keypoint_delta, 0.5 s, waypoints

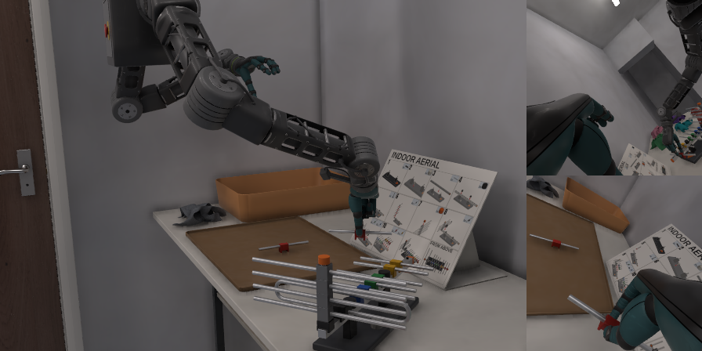R 214 443 1504, 0 100 2, 23 -2 97, 2, tips 15 35 124, 16 61 125, 7 44 65, -10 41 57. L -8 120 1973, 42 71 -57, -42 70 57, 96, tips 15 12 123, 21 -106 124, 4 -106 125, -13 -107 122. Base. Camera 579, -1 20 98, 100 4 0

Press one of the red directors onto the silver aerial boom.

R579518410498499509507499495t502519493i503482493m499501498r499502499 L500500500 B500500500
